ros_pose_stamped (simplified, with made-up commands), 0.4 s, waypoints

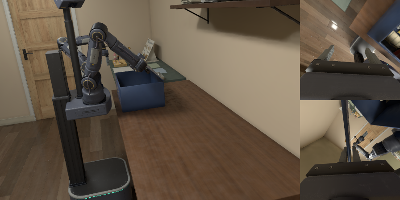R 373 -97 373, 2 100 0, -68 1 -73, 15. L 185 466 262, 1 0 -100, 50 -87 0, 100. Base. Camera 88 -1906 711, 19 92 -33, 97 -23 -8
right_pose: {position: {x: 0.3731, y: -0.0968, z: 0.3729}, orientation: {x: -0.655, y: 0.268, z: 0.252, w: 0.660}}
right_gripper: {position: 0.0145}
left_pose: {position: {x: 0.1852, y: 0.4657, z: 0.2615}, orientation: {x: -0.966, y: -0.259, z: -0.003, w: 0.000}}
left_gripper: {position: 0.1001}
base: {forward: 0.0000, left: 0.0000, turn_left: 0.000}

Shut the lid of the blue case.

right_pose: {position: {x: 0.3511, y: -0.0965, z: 0.3477}, orientation: {x: -0.673, y: 0.224, z: 0.209, w: 0.673}}
right_gripper: {position: 0.0142}
left_pose: {position: {x: 0.1853, y: 0.4657, z: 0.2616}, orientation: {x: -0.966, y: -0.259, z: -0.003, w: 0.000}}
base: {forward: 0.0000, left: -0.0001, turn_left: 0.000}
